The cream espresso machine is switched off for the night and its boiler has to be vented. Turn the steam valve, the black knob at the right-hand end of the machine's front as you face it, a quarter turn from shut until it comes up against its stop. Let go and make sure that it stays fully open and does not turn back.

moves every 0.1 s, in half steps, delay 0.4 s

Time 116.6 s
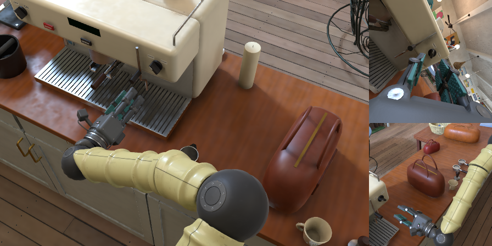C554 R466711425547500588563429467036e522646318

R527494549
R534494560
R537494564
R536496560500500500500
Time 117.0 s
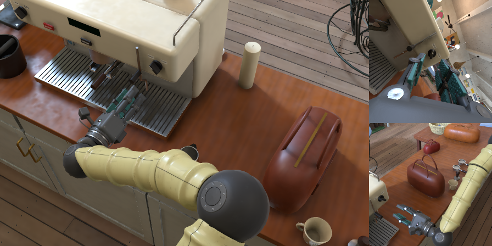C554 R467711427547500588563429467036e523646318

R529498551
R521498543
R515498530
R510500517
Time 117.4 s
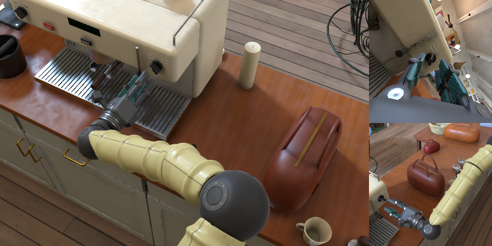C554 R474710440547500588562429467036e523649319

R505500507
hold
hold
R498500500
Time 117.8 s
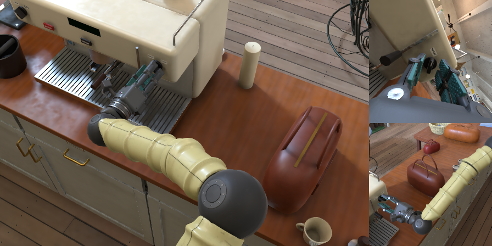C554 R479709449547500588562429467036e523651321

hold
hold
R500500500500500500464
hold
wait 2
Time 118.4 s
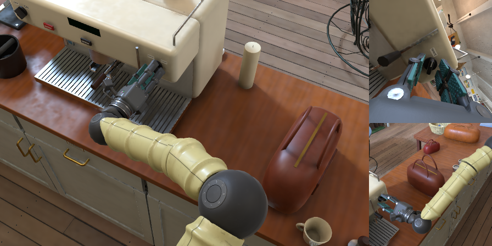C554 R479709449547500588562429467036e523652321

hold
hold
R500500500505500509500
R500500500513500526500
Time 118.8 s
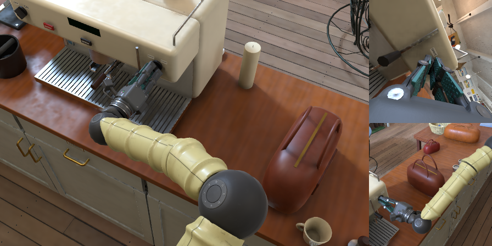C554 R479709449547500588562429467010e523652321

R500500500525500545500
R500500500535500562500
R500500500542500575500
R500500500545500581500e548588499
R500500500547500584500
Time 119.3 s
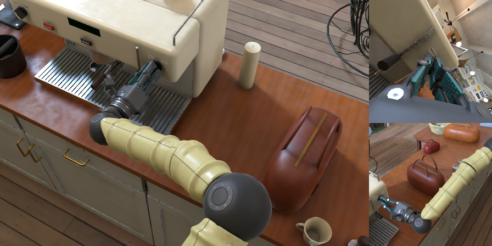C554 R479709449547500588571441462010e526654321

R500500500547500584500
R500500500544500577500
R500502500539500567500
R500502500531502552500
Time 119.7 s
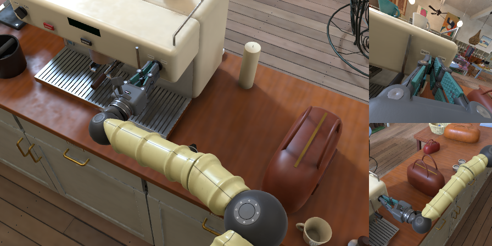C554 R479709449547501588588502453010e536671321

R500502500520502534500
R500502500514502522500
R500502500509502513500
R500502500505502507500
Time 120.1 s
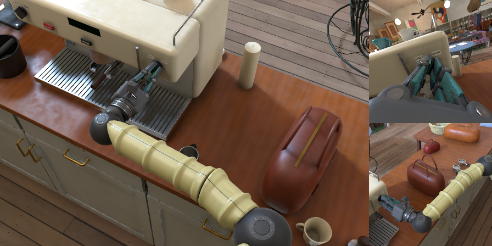C554 R479709449546501589571560463010e543691321

hold
hold
R500502500505502507540
R500502500505502507540
R500500500503502506540
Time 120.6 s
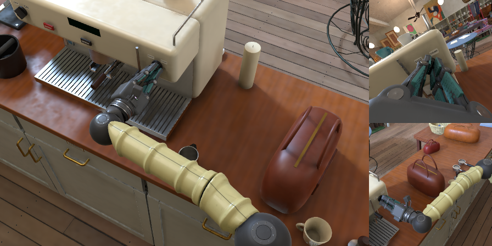C554 R479709449546500589562571467010e544698321

R498500500502500504539
R498498500
R500500500502500500500
R495500491
R483500472
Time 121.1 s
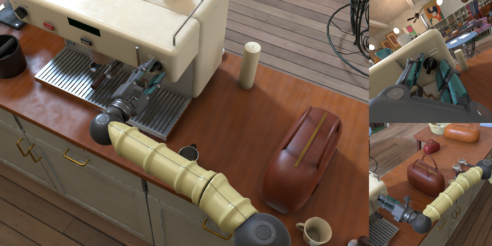C554 R479709449547500588560573467051e544699321

R471498449
R460498427
R453498414
R449498412
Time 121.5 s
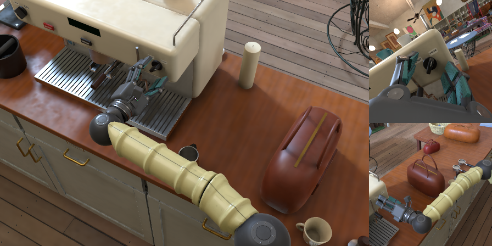C554 R479710449547500588560573468065e544699321

R456500425e500492500
R468500444e498492502
R481500468
R491502487
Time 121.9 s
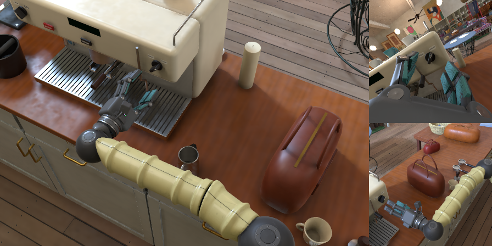C554 R471709434546500589560573469065e546699319

hold
hold
hold
hold
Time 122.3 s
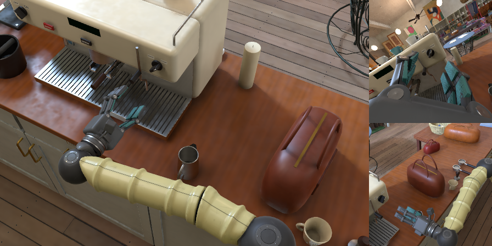C554 R464709421547500589560573469065e546698319

hold
hold
hold
hold
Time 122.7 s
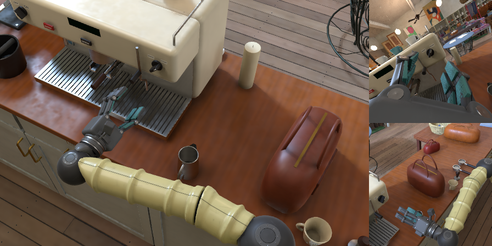C554 R464709421547500588560573468065e546698319

hold
hold
hold
hold
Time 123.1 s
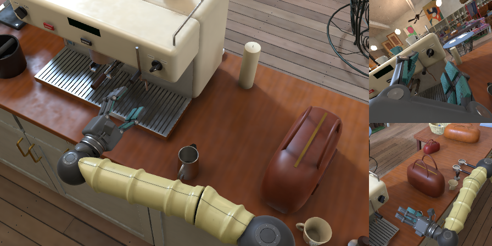C554 R464709421547500588560573468065e545698319

done
